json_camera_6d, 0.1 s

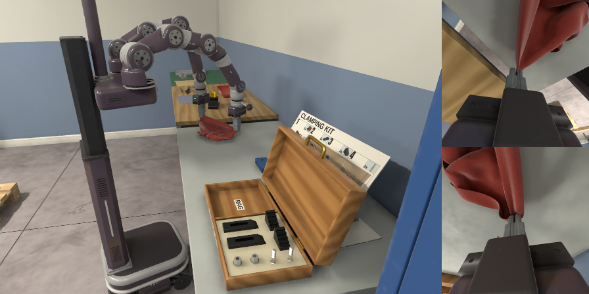R 85 -99 1488, 1 91 41, 64 -32 70, 3. L -108 -185 1637, 3 91 41, -64 33 -70, 2. Base. Camera 572, -1 -91 -40
{"right": {"position": [0.085, -0.099, 1.488], "rotation": [-0.772, -0.249, 0.585, 0.635, -0.322, 0.702], "gripper": 0.003}, "left": {"position": [-0.108, -0.185, 1.637], "rotation": [0.768, 0.242, -0.593, -0.640, 0.328, -0.695], "gripper": 0.002}, "base": [0.000, 0.000, 0.000]}

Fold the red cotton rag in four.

{"right": {"position": [0.061, -0.120, 1.452], "rotation": [-0.735, -0.268, 0.623, 0.678, -0.298, 0.672], "gripper": 0.005}, "left": {"position": [-0.122, -0.206, 1.610], "rotation": [0.738, 0.257, -0.624, -0.675, 0.312, -0.669], "gripper": 0.000}, "base": [0.000, 0.000, 0.000]}
